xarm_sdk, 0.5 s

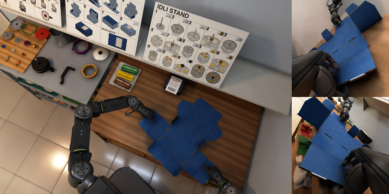R 516 -257 805, 6 20 -98, 28 94 21, 25, tips 13 13 90, 13 66 91, 5 36 62, -9 34 56, -18 33 50. L 526 215 804, 5 -21 -98, -23 95 -22, 26, tips 13 -13 91, 13 -66 92, 5 -36 62, -8 -34 56, -18 -32 50. Base. Camera 250 -7 2122, 27 24 -93, 67 -74 0
right.set_servo_cartesian([516.4, -256.8, 804.6, 167.9, 0.0, 163.4])
right.set_gripper_position(264)
right.move_thumb(13.4, 13.4, 90.3)
right.move_index(13.4, 65.9, 91.2)
right.move_middle(5.4, 36.1, 62.1)
right.move_ring(-8.6, 33.8, 55.6)
right.move_little(-18.1, 32.6, 49.7)
left.set_servo_cartesian([525.8, 215.2, 803.9, -167.4, -0.3, -166.5])
left.set_gripper_position(270)
left.move_thumb(13.3, -12.9, 91.0)
left.move_index(13.1, -65.7, 91.6)
left.move_middle(5.2, -36.4, 62.1)
left.move_ring(-8.0, -33.8, 55.7)
left.move_little(-17.6, -32.5, 49.9)
base.move(0.0, 0.0, 0.0)

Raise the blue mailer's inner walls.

right.set_servo_cartesian([517.5, -214.3, 862.3, 170.3, -0.1, 163.5])
right.move_index(12.6, 65.7, 91.2)
right.move_middle(5.6, 36.6, 61.5)
right.move_ring(-8.6, 33.7, 55.7)
right.move_little(-17.4, 32.7, 49.1)
left.set_servo_cartesian([522.6, 172.8, 859.6, -170.2, 0.0, -166.4])
left.set_gripper_position(269)
left.move_thumb(13.2, -12.4, 90.8)
left.move_index(12.8, -65.7, 91.6)
left.move_middle(5.5, -36.3, 62.1)
left.move_ring(-8.0, -33.8, 55.4)
left.move_little(-17.4, -32.5, 49.9)
base.move(0.1, 0.1, 0.0)
